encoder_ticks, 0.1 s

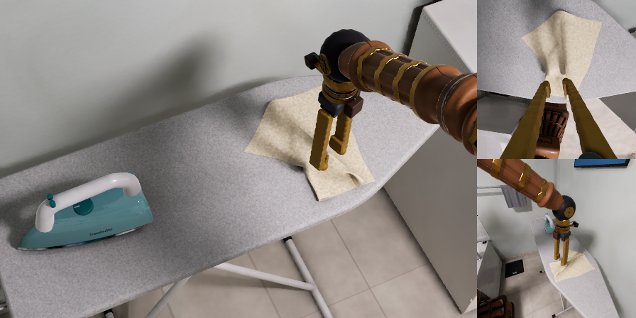R joints -1 22 104 0 54 -18, 802 19 960, 0 0 -100, 33 -94 0, 36. Camera 59 565 2385, 48 -22 -85, -41 -91 0
2032,2303,3229,2047,2661,1843,36

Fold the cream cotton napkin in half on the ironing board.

2003,2328,3175,2051,2686,1767,36
